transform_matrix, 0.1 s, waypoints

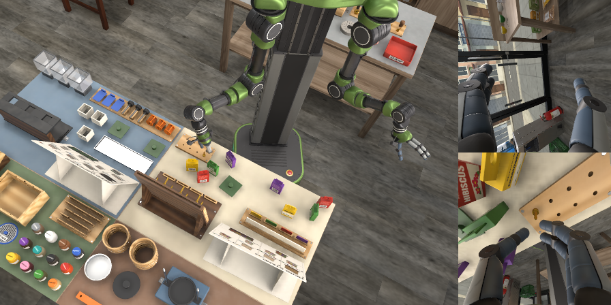R 353 -437 899, -5 10 -99, -85 -53 -1, 16, tips 0 -17 145, 12 16 147, -12 16 147. L 443 523 1060, 67 56 -50, -38 -32 -87, 126, tips 0 75 145, 12 -74 147, -12 -74 147. Base. Camera 1331 -444 2602, -49 6 -87, -1 100 8
right matrix: 0.528 -0.848 -0.050 0.353 -0.843 -0.530 0.097 -0.437 -0.109 -0.009 -0.994 0.899; gripper: 0.016; thumb: 0.000 -0.017 0.145; index: 0.012 0.016 0.147; middle: -0.012 0.016 0.147
left matrix: 0.640 -0.382 0.667 0.443 -0.768 -0.316 0.557 0.523 -0.002 -0.869 -0.496 1.060; gripper: 0.126; thumb: 0.000 0.075 0.145; index: 0.012 -0.074 0.147; middle: -0.012 -0.074 0.147
base: 0.000 0.000 0.000

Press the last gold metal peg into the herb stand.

right matrix: 0.522 -0.849 -0.079 0.352 -0.841 -0.528 0.116 -0.437 -0.140 0.006 -0.990 0.883; gripper: 0.017; thumb: 0.000 -0.019 0.146; index: 0.012 0.017 0.146; middle: -0.012 0.016 0.146
left matrix: 0.632 -0.393 0.668 0.444 -0.775 -0.313 0.548 0.522 -0.006 -0.864 -0.503 1.060
base: 0.000 0.000 0.001
